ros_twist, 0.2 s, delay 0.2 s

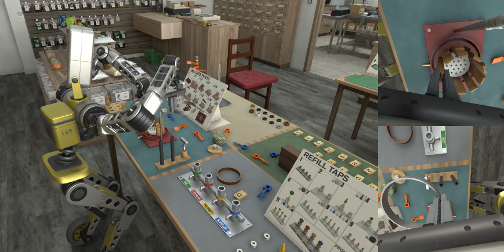R 318 -377 299, 0 0 -100, -100 4 0, 3. L 358 -64 112, 0 0 -100, 88 -47 0, 8. Base. Camera -343 -1265 817, 57 67 -48, 76 -65 0

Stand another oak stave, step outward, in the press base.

right_twist: {linear: {x: 0.000, y: 0.000, z: 0.000}, angular: {x: 0.00, y: 0.00, z: 0.00}}
right_gripper: {position: 0.000}
left_twist: {linear: {x: 0.000, y: 0.000, z: -0.011}, angular: {x: 0.00, y: 0.00, z: 0.00}}
left_gripper: {position: 0.000}
cmd_vel: {linear: {x: 0.000, y: 0.000}, angular: {z: 0.00}}
